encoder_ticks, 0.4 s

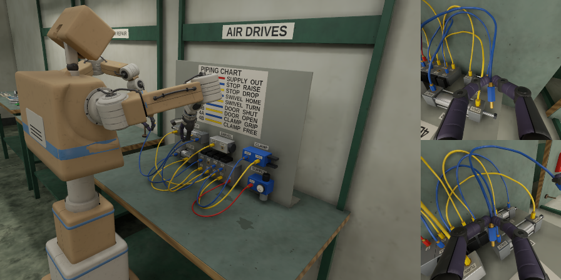R joints 106 27 -105 96 -49 11 90, 466 -77 237, 19 48 -86, 21 84 51, 0, tips 0 -8 147, 0 7 147. L joints 112 31 -107 104 -65 8 87, 444 169 234, 21 -21 -95, -17 95 -25, 2, tips 0 9 147, 0 -9 148. Torso joints 593. Base. Camera -341 -999 631, 70 64 -31, 69 -72 6
3255,2354,855,3142,1485,2172,3075,0,0,-8,147,0,7,147,3327,2397,836,3235,1310,2141,3042,2,0,9,147,0,-9,148,593,0,0,2048

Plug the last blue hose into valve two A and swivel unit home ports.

3216,2257,850,2978,1556,2231,2925,0,0,20,129,0,-33,118,3320,2337,817,3137,1370,2167,2897,0,0,-8,139,0,15,135,593,0,0,2048
